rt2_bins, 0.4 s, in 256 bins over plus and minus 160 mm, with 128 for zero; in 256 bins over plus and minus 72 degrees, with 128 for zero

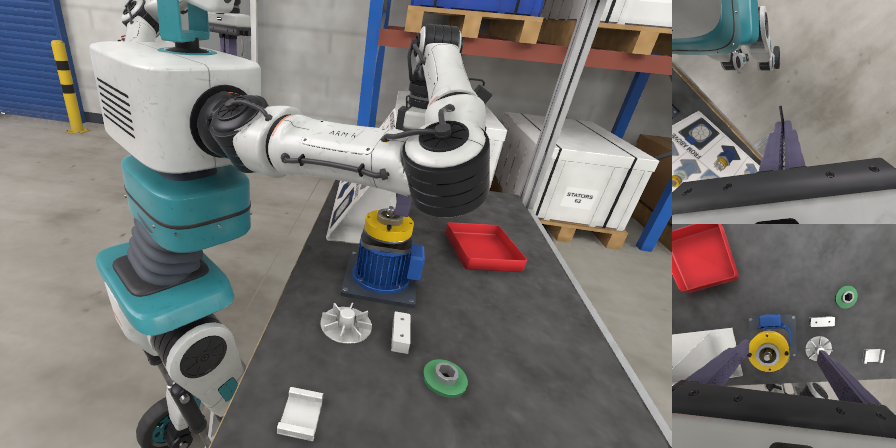R 322 -358 229, 0 0 -100, -89 -46 1, 122. L 298 271 330, 0 0 -100, -15 99 0, 4. Base. Camera -257 -755 526, 62 63 -48, 74 -67 8

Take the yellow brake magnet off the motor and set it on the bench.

0 127 127 128 128 128 128 12 129 127 128 128 128 128 254 128 128 134
